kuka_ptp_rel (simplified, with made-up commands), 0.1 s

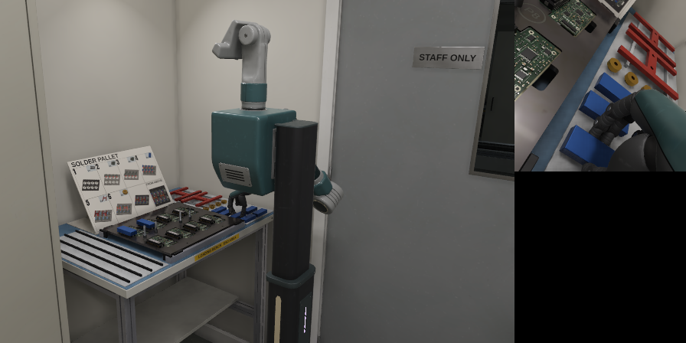R joints -23 33 23 112 42 -60 -7, 388 -390 17, 0 0 -100, 100 0 0, 24, tips 15 26 124, 24 65 126, 6 65 125, -9 40 63, -21 39 57. Torso joints 808. Base. Camera -653 1017 669, 54 -80 -26, -83 -56 2

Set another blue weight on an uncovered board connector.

PTP_REL {A1 -0.03, A2 0.21, A3 0.28, A4 0.78, A5 0.05, A6 -0.73, A7 0.50}
GRIP(9.6)
